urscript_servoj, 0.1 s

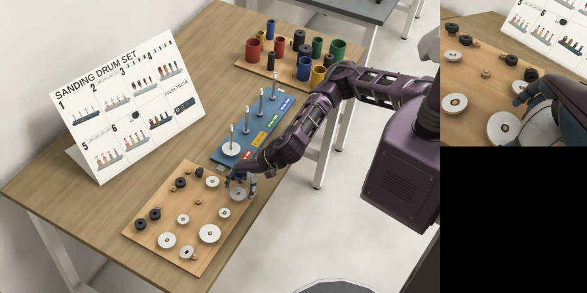R joints 68 19 -104 111 19 -63 109, 424 111 30, -4 37 -93, 98 18 2, 40, tips 13 3 105, 12 75 106, 5 37 62, -9 34 55, -18 33 50. Torso joints 731. Base. Camera -71 744 1107, 44 -50 -74, -75 -66 0
servoj([1.1787, 0.3350, -1.8123, 1.9424, 0.3331, -1.0935, 1.9091])
rq_move(129)
set_thumb([0.013, 0.003, 0.105])
set_index([0.012, 0.075, 0.106])
set_middle([0.005, 0.037, 0.062])
set_ring([-0.009, 0.034, 0.055])
set_little([-0.018, 0.033, 0.050])
set_torso([0.731])
set_base([0.000, 0.000, 0.0000])

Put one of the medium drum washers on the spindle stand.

servoj([1.1510, 0.3324, -1.8174, 1.9164, 0.3032, -1.0759, 1.9095])
rq_move(152)
set_thumb([0.013, 0.010, 0.105])
set_index([0.012, 0.068, 0.106])
set_middle([0.005, 0.037, 0.060])
set_ring([-0.009, 0.034, 0.053])
set_little([-0.018, 0.033, 0.048])
